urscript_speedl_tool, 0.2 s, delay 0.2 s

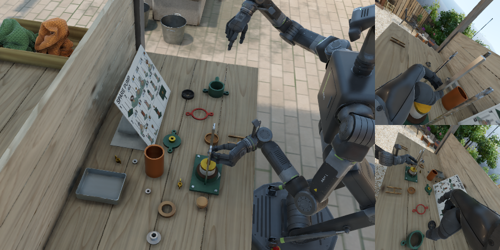R 268 898 1410, -6 100 -7, -65 -9 -75, 53, tips 15 0 124, 15 93 125, 6 43 74, -10 40 66, -21 39 60. L 159 1094 937, -97 17 16, 16 0 99, 5, tips 15 -36 124, 24 -56 126, 8 -57 125, -10 -43 56, -22 -41 51. Base. Camera 2000, 4 71 70, 100 -6 0

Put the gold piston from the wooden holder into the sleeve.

speedl(in_tool([0.002, 0.000, -0.001, 0.00, 0.00, 0.00]), a=5) # right
rq_move(115) # right
set_thumb([0.000, 0.000, 0.000]) # right
set_index([0.000, 0.000, 0.000]) # right
set_middle([0.000, 0.000, 0.000]) # right
set_ring([0.000, 0.000, 0.000]) # right
set_little([0.000, 0.000, 0.000]) # right
speedl(in_tool([0.000, 0.000, 0.000, 0.00, 0.00, 0.00]), a=5) # left
rq_move(226) # left
set_thumb([0.001, 0.012, -0.001]) # left
set_index([-0.001, -0.011, -0.001]) # left
set_middle([0.000, -0.010, -0.001]) # left
set_ring([0.000, 0.000, 0.000]) # left
set_little([0.000, 0.000, 0.000]) # left
set_base([0.000, 0.000, 0.00])
